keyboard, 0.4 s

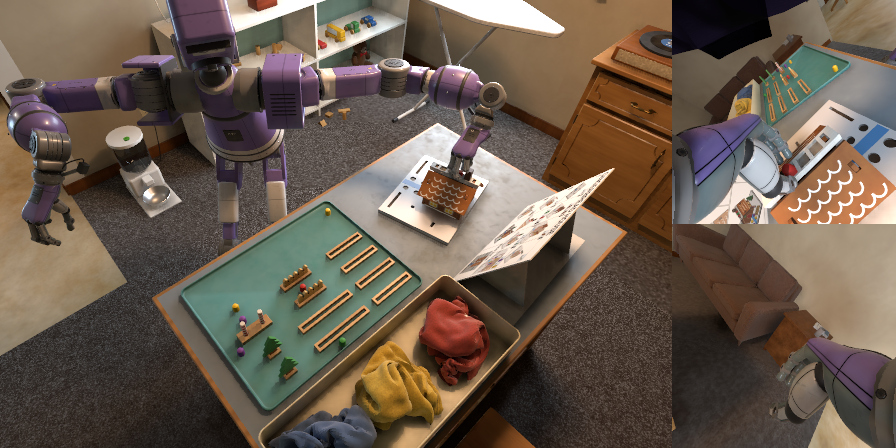R -694 814 675, 0 100 0, -41 0 -91, 34, tips 15 22 125, 24 71 126, 6 71 125, -10 40 66. L 363 844 936, 10 99 -8, 67 0 74, 25, tips 15 -27 124, 24 -67 125, 6 -67 125, -10 -40 66. Base. Camera 1816, 0 76 65, 100 1 0

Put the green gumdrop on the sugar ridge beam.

L> a11 r36 s17 e1 thumb 0 1 0 middle 0 -1 0
